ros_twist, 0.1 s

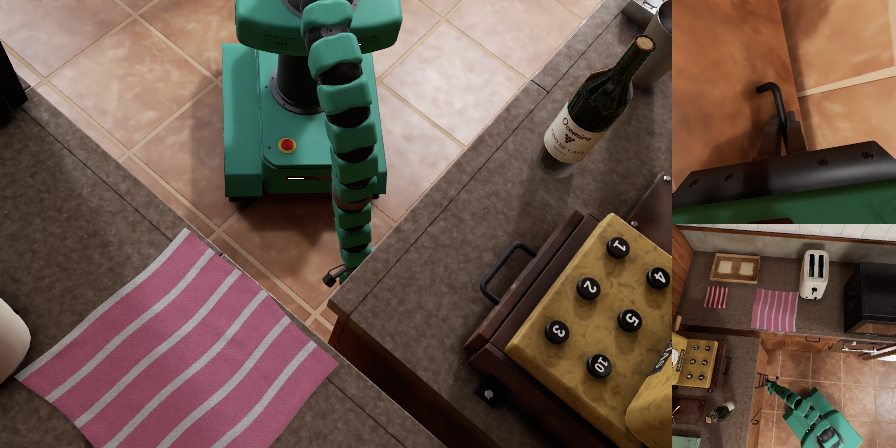R 650 118 168, 65 18 -74, -55 -56 -62, 10. Camera 1171 -200 1874, -41 14 -90, 8 99 12

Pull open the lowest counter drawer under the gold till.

twist: {linear: {x: -0.026, y: -0.023, z: -0.001}, angular: {x: 0.00, y: 0.00, z: 0.00}}
gripper: {position: 0.000}
